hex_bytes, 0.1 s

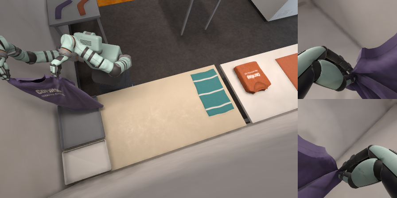R -749 705 369, 17 70 -69, 17 -71 -68, 0, tips 17 38 103, 19 49 106, 5 41 103. L -487 705 389, -18 70 -69, 18 71 68, 0, tips 13 -36 102, 18 -49 105, 3 -48 105. Base. Camera 1430, 2 94 34, 100 -3 0

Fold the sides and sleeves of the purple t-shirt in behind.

8658228167FF7CE838FFF80080080080080080080080080077C7C48367F483A817FFF800800800800800800800800800800800800
